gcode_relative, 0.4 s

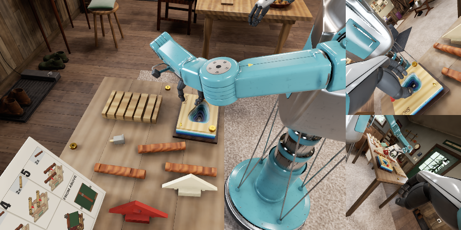R 340 -414 203, 17 30 -94, 47 81 34, 12, tips 16 33 125, 21 60 126, 4 60 125. L 451 185 147, 1 1 -100, 99 16 1, 36, tips 15 -21 124, 24 -72 125, 6 -73 125. Base. Camera 248 816 748, 27 -64 -72, -92 -40 1

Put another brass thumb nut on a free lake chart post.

T1 G91 G1 X0.0 Y0.0 Z0.0 A0.0 B0.0 C0.0 S11.2
T2 G91 G1 X0.0 Y0.0 Z0.0 A0.0 B0.0 C0.0 S36.3
M100 (base) 76.8 -15.5 0.0
